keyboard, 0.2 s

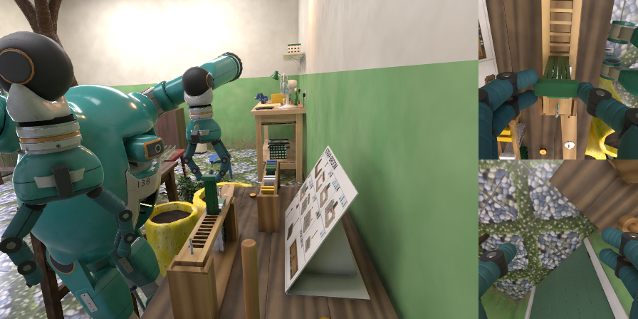R -219 211 315, 0 100 0, 81 0 59, 84, tips 0 -51 145, 12 50 147, -12 50 147. L -94 236 694, 3 100 0, -99 3 17, 38, tips 0 26 145, 12 -28 147, -12 -29 147. Base. Camera 504, -2 28 96, 100 6 0

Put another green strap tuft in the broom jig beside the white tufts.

L> f21 x15
